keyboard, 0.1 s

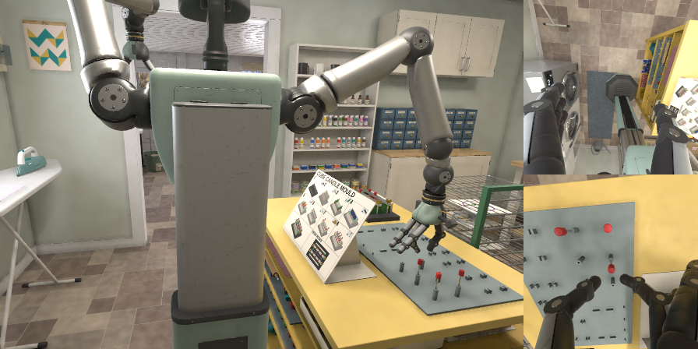R 508 452 861, 0 100 1, -97 0 -23, 27, tips 0 -23 145, 23 103 129, 0 21 147, -23 95 135. L -457 -4 1204, 0 100 0, 97 0 23, 126, tips 0 76 145, 23 -74 147, 0 -74 147, -23 -74 147. Base. Camera 1432, 1 26 96, 100 -3 0

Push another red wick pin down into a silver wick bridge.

R> a1 f9 w1
